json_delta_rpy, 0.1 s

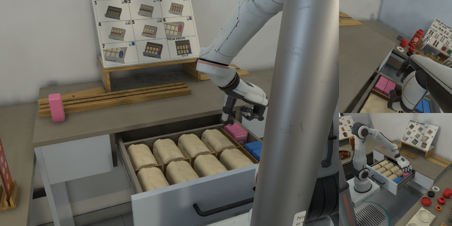R 497 -175 122, 16 -6 -99, 1 -100 6, 33, tips 22 29 160, 22 104 161, 9 62 106, -14 57 94, -30 55 84. Base. Camera -231 335 583, 85 -30 -44, -34 -94 -1

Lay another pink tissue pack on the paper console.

{"arm": {"position": {"x": 0.3, "y": -0.4, "z": -5.3}}}
